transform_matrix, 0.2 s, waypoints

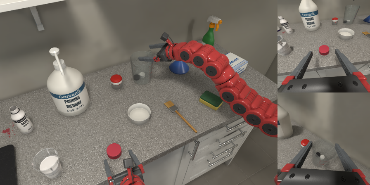R 861 166 203, 84 36 -40, 46 -87 19, 80. L 490 474 87, 88 -6 -47, -7 -100 0, 80. Camera 153 552 746, 64 -31 -71, -45 -89 -2
right matrix: 0.279 0.465 0.840 0.861 0.345 -0.865 0.364 0.166 0.896 0.188 -0.402 0.203; gripper: 0.080
left matrix: 0.470 -0.067 0.880 0.490 -0.028 -0.998 -0.061 0.474 0.882 0.004 -0.471 0.087; gripper: 0.080

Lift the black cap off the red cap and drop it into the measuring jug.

right matrix: 0.281 0.465 0.839 0.830 0.347 -0.865 0.363 0.151 0.895 0.189 -0.405 0.234
left matrix: 0.471 -0.067 0.880 0.490 -0.029 -0.998 -0.060 0.473 0.882 0.002 -0.472 0.087
